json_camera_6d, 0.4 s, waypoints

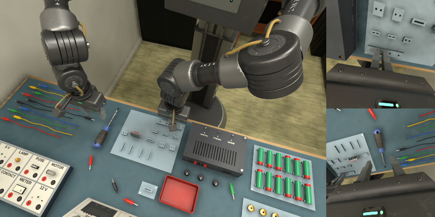R -240 19 664, 2 53 85, -95 -26 18, 52. L 41 60 765, 2 52 85, -95 -26 18, 8. Base. Camera 719, -2 -53 -85
{"right": {"position": [-0.240, 0.019, 0.664], "rotation": [-0.315, 0.808, -0.497, -0.949, -0.260, 0.179], "gripper": 0.052}, "left": {"position": [0.041, 0.060, 0.765], "rotation": [-0.319, 0.810, -0.493, -0.948, -0.264, 0.180], "gripper": 0.008}, "base": [0.000, 0.000, 0.000]}

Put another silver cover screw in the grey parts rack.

{"right": {"position": [-0.240, 0.019, 0.663], "rotation": [-0.315, 0.808, -0.497, -0.949, -0.261, 0.178], "gripper": 0.052}, "left": {"position": [0.041, 0.064, 0.770], "rotation": [-0.320, 0.811, -0.490, -0.947, -0.264, 0.181], "gripper": 0.005}, "base": [0.000, 0.000, 0.000]}
